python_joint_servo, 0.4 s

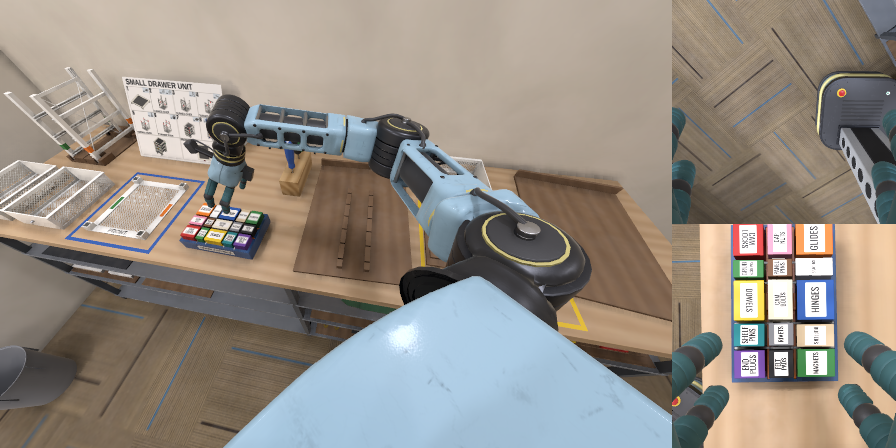R joints 78 36 -74 87 -106 74 -78, 598 -112 987, 33 24 -91, 60 -80 1, 71, tips 19 -44 131, 19 43 131, -19 43 131, -19 -44 131. L joints 3 104 18 105 -70 106 -70, 377 426 1142, 0 0 -100, 0 -100 0, 112, tips 19 66 131, 19 -66 131, -19 -66 131, -19 66 131. Torso joints 706. Base. Head -41 53. Camera 109 -49 1398, 45 -40 -80, -66 -75 0
right.servo_j([1.355, 0.631, -1.289, 1.524, -1.851, 1.299, -1.355])
right.gripper.move(0.071)
right.move_thumb(0.019, -0.044, 0.131)
right.move_index(0.019, 0.043, 0.131)
right.move_middle(-0.019, 0.043, 0.131)
right.move_ring(-0.019, -0.044, 0.131)
left.servo_j([0.051, 1.820, 0.315, 1.835, -1.220, 1.846, -1.225])
left.gripper.move(0.112)
left.move_thumb(0.019, 0.066, 0.131)
left.move_index(0.019, -0.066, 0.131)
left.move_middle(-0.019, -0.066, 0.131)
left.move_ring(-0.019, 0.066, 0.131)
torso.move(0.706)
base.move(0.000, 0.000, 0.000)
head.move(-0.724, 0.921)

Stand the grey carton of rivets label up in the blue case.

right.servo_j([1.362, 0.641, -1.283, 1.537, -1.836, 1.316, -1.355])
right.gripper.move(0.072)
right.move_index(0.019, 0.045, 0.131)
right.move_middle(-0.019, 0.044, 0.132)
left.servo_j([0.051, 1.821, 0.315, 1.835, -1.221, 1.846, -1.224])
head.move(-0.721, 0.920)
